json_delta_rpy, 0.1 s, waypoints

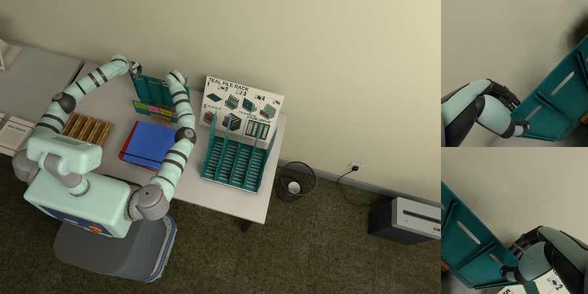R 703 -104 276, 0 0 -100, 100 0 0, 24, tips 13 22 104, 18 58 105, 4 59 105. L 702 136 276, 0 0 -100, -100 0 0, 28, tips 13 -19 104, 18 -60 105, 3 -59 105. Base. Camera -160 -493 1523, 43 8 -90, 28 -96 5

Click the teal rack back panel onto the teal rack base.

{"right": {"position": {"x": 0.0, "y": -0.3, "z": -3.0}, "rotation": {"roll": 0.2, "pitch": 0.0, "yaw": 0.0}, "grip": 0.14, "thumb": {"thumb_x": 0.5, "thumb_y": 11.4, "thumb_z": -3.4}, "index": {"index_x": -0.5, "index_y": -8.7, "index_z": -1.9}, "middle": {"middle_x": 0.0, "middle_y": -4.5, "middle_z": -1.4}}, "left": {"position": {"x": 0.0, "y": -0.1, "z": -3.0}, "rotation": {"roll": 0.2, "pitch": -0.7, "yaw": 0.1}, "grip": 0.28, "thumb": {"thumb_x": 0.1, "thumb_y": -4.3, "thumb_z": -0.8}, "index": {"index_x": -0.3, "index_y": 2.7, "index_z": -0.5}, "middle": {"middle_x": 0.5, "middle_y": 2.0, "middle_z": -0.5}}, "base": {"forward": 0.0, "left": 0.8, "turn_left": 0.0}}
